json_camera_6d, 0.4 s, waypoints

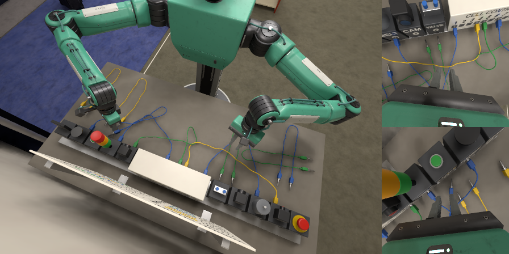R -352 -5 774, -21 54 82, -65 -70 30, 21. L 177 70 689, -21 58 79, -74 -62 26, 21. Base. Camera 819, 2 -40 -91
{"right": {"position": [-0.352, -0.005, 0.774], "rotation": [-0.734, 0.465, -0.495, -0.646, -0.702, 0.299], "gripper": 0.021}, "left": {"position": [0.177, 0.070, 0.689], "rotation": [-0.640, 0.533, -0.554, -0.740, -0.620, 0.258], "gripper": 0.021}, "base": [0.000, 0.000, 0.000]}

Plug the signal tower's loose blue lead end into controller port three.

{"right": {"position": [-0.367, -0.009, 0.800], "rotation": [-0.858, 0.289, -0.424, -0.449, -0.823, 0.348], "gripper": 0.021}, "left": {"position": [0.212, 0.072, 0.686], "rotation": [-0.660, 0.520, -0.543, -0.723, -0.635, 0.271], "gripper": 0.021}, "base": [0.000, 0.000, 0.001]}
